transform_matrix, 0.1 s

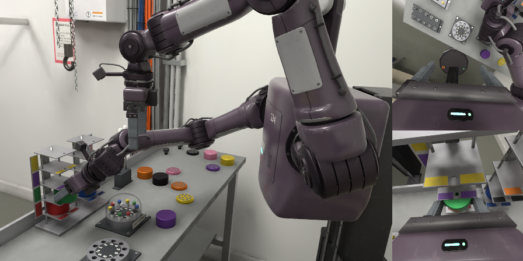R 686 -192 924, 70 -30 -65, -39 -92 0, 65. L 443 -31 1171, 0 0 -100, 0 -100 0, 110. Base. Camera 312 738 1424, -1 -96 -29, -100 -1 6
right matrix: 0.594 -0.392 0.703 0.686 -0.253 -0.920 -0.299 -0.192 0.764 0.000 -0.646 0.924; gripper: 0.065
left matrix: 1.000 0.000 -0.003 0.443 0.000 -1.000 0.003 -0.031 -0.003 -0.003 -1.000 1.171; gripper: 0.110
base: 0.000 0.000 0.000

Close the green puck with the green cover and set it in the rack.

right matrix: 0.593 -0.391 0.704 0.685 -0.252 -0.920 -0.299 -0.192 0.765 0.000 -0.644 0.924; gripper: 0.076
left matrix: 1.000 0.000 -0.002 0.442 0.000 -1.000 0.002 -0.031 -0.002 -0.002 -1.000 1.171
